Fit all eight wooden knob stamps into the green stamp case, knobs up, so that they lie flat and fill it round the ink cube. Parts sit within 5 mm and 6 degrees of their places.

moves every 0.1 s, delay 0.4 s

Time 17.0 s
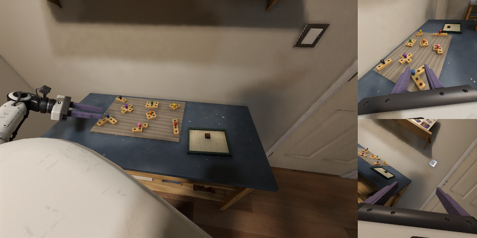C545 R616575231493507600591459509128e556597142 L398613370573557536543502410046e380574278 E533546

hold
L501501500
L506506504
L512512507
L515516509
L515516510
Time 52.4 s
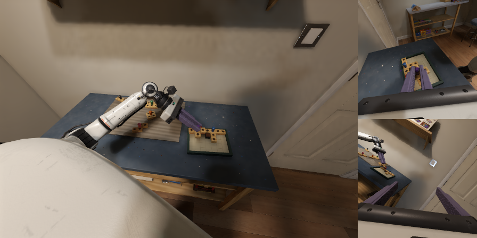C545 R616575231493507600591459509128e556597142 L523611343577560478471502404015e418591308 E533546

L515519493500505500500
L509518496
L502515498
L499511499
L500508500
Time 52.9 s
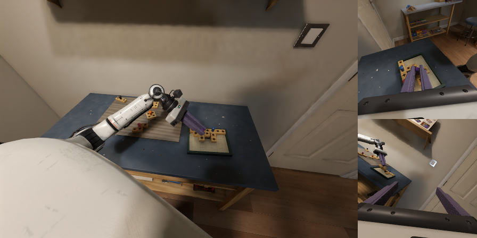C545 R616575231493507600591459509128e556597142 L528615340576559472464502407015e423593309 E533546

L500506501
L500504500
L501503500
L502502501
L503501502
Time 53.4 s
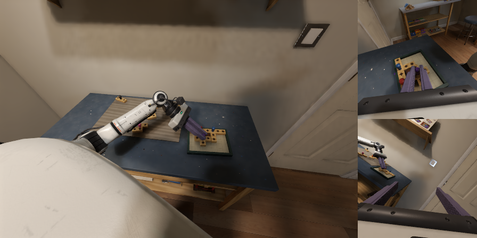C545 R616575231493507600591459509128e556597142 L530622339575559472463502407015e425595308 E533546

hold
L501502500
L501503500
hold
L500501500
